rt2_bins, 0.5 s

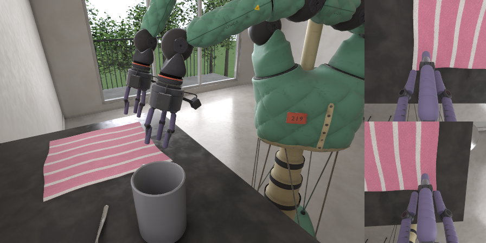R 327 -612 59, 20 -21 -96, -30 -94 14, 40. L 498 -445 59, 20 -21 -96, -30 -94 14, 42. Camera 947 -228 333, -87 -28 -41, -29 96 -3

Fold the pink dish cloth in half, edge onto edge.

0 128 128 128 128 128 128 155 127 128 128 128 128 128 157
